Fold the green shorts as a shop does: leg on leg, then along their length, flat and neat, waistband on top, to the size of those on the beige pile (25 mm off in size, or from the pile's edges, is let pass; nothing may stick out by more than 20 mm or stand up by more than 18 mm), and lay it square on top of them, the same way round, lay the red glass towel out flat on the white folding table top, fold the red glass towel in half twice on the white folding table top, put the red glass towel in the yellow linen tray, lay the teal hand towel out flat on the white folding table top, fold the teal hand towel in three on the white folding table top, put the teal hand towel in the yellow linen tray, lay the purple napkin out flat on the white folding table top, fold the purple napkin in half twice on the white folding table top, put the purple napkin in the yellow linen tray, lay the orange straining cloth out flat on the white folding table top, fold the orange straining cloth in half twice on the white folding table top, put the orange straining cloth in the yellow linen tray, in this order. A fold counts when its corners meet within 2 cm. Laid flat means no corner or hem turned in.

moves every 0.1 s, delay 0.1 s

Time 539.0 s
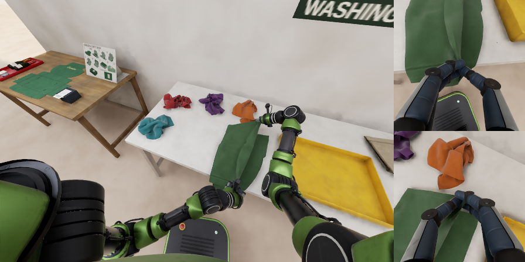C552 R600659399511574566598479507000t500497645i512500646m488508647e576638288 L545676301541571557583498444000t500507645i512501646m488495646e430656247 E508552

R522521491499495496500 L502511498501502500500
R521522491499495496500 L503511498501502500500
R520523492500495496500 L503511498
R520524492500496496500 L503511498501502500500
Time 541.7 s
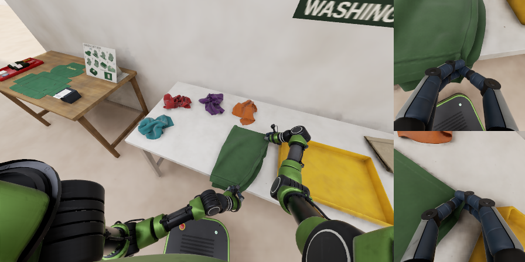C552 R621690390509574566592468523000t500497645i512500646m488508647e584637285 L548691300543570557580500440000t500507645i512501646m488495646e430656247 E508552

hold
R500498499m500486494
R501497499t500505496i500500498m500494496
R502496498t500486500i500517501m500510499
R502496498t500477500i500526500m500521499
R502496498t500476501i500523501m500523500
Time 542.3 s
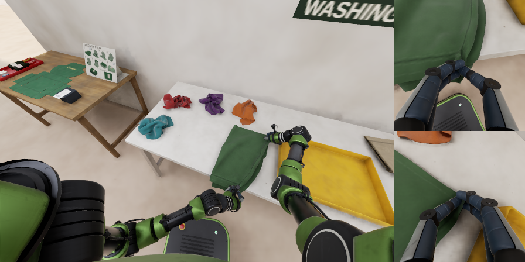C552 R621689390509574567592468523000t500493644i512506646m488511646e584637285 L548691300543570557580500440000t500507645i512501646m488495646e430656247 E508552

R501497498t500479500i500519500m500517500
R501497498t500489500m500507500
R501497498i500506500
R501497498t500498501
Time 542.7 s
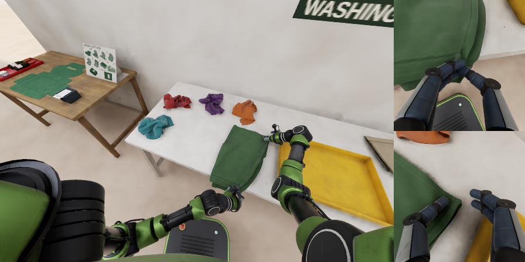C552 R622688389509574567592468523043t500469645i512529646m488530646e584637285 L548691300543570557580500440000t500507645i512501646m488495646e430656247 E508552

R500496499
hold
R499497499
Rt500501500
